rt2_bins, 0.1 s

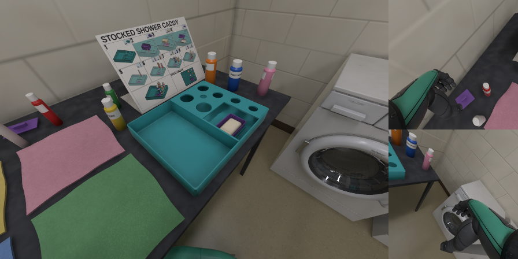R 407 -461 193, 0 0 -100, 99 -17 0, 82, tips 15 -2 124, 21 95 125, 3 95 125, -13 95 121, -27 96 106. L 470 679 250, 2 -15 -99, -88 -48 5, 45, tips 15 -17 124, 21 -77 126, 4 -77 126, -13 -78 122, -27 -79 109. Base. Head 6 34. Camera 183 9 391, 68 8 -73, 10 -100 -2

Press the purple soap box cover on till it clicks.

0 128 128 128 128 128 128 38 128 128 128 128 128 128 128 128 128 128 128 128 128 128 128 130 138 115 127 129 132 136 128 128 128 128 128 128 128 128 128 128 128 128 128 128 128 128 128 128 128 128
